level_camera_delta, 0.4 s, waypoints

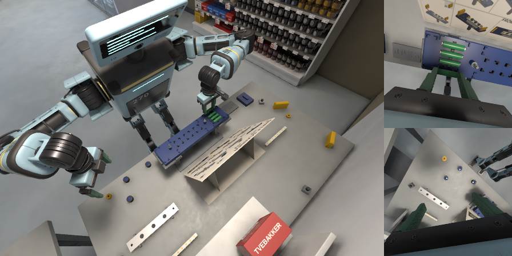R -346 573 196, 0 100 1, -2 -1 100, 110. L 40 696 585, 1 100 0, -77 0 -64, 49. Base. Camera 887, -6 83 56, 100 7 0

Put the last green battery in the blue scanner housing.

R500500499 L502516498500499500491 B500500500
